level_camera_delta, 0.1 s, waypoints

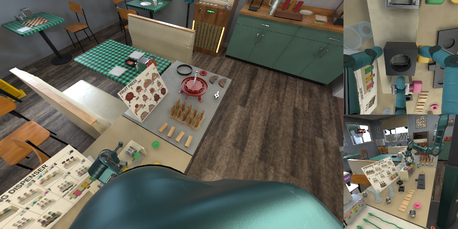R -306 753 181, -1 100 0, 50 0 -87, 73, tips 0 -45 152, 39 23 153, -38 22 152. Base. Head -25 55. Camera 924, 0 82 57, 100 0 0

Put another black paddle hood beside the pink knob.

R495480495500500500501t500499500i501500500m500501500 E499500
